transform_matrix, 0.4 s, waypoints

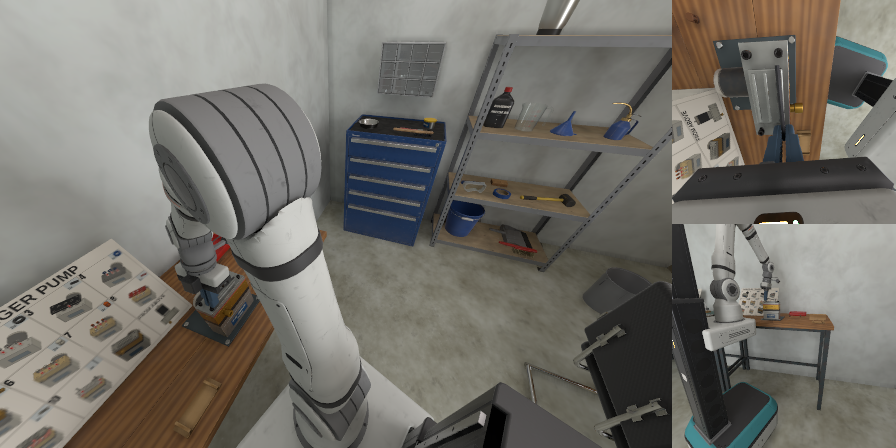R 427 44 969, -1 17 -98, -93 -36 -5, 5. Base. Head -51 40. Camera -23 84 1496, 48 -59 -64, -77 -63 0
matrix: 0.367 -0.930 -0.015 0.427 -0.916 -0.363 0.172 0.044 -0.165 -0.049 -0.985 0.969; gripper: 0.005
base: 0.000 0.000 0.000
head: -0.886 0.701

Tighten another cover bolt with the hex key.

matrix: 0.368 -0.930 -0.002 0.427 -0.928 -0.367 0.060 0.047 -0.056 -0.021 -0.998 0.972; gripper: 0.000
